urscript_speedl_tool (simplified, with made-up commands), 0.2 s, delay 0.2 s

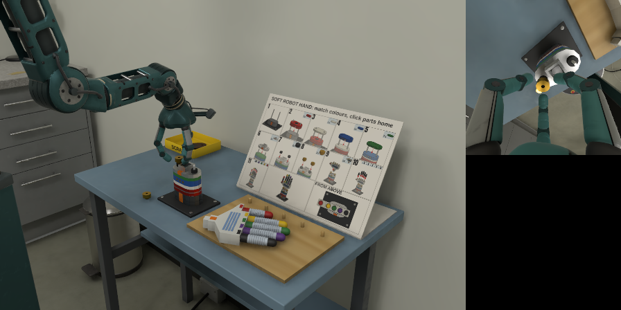R -153 456 1116, 0 100 0, -40 0 -92, 41, tips 0 -29 152, 25 14 152, -25 15 152. Base. Camera 590, 0 38 93, 100 1 0

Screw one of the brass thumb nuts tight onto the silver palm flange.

speedl(in_tool([0.001, -0.002, -0.005, -0.02, 0.01, -1.84]), a=5)
rq_move(183)
set_thumb([0.000, 0.000, 0.000])
set_index([0.000, 0.000, 0.000])
set_middle([0.000, 0.000, 0.000])
set_base([0.000, 0.000, 0.00])
